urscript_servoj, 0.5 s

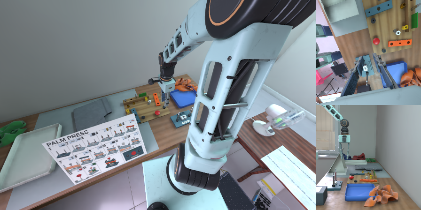R joints 25 15 25 120 -9 47 -95, 423 -20 222, -1 -1 -100, 98 19 -1, 35. Torso joints 406. Base. Camera -5 119 736, 62 -13 -78, -21 -98 0
servoj([0.4302, 0.2678, 0.4331, 2.0961, -0.1622, 0.8150, -1.6595])
rq_move(191)
set_torso([0.406])
set_base([0.000, 0.000, 0.0000])

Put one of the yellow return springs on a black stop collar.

servoj([0.1925, 0.4133, 0.4512, 1.9458, -0.2393, 0.8292, -1.3731])
rq_move(196)
set_base([0.000, 0.000, 0.0001])
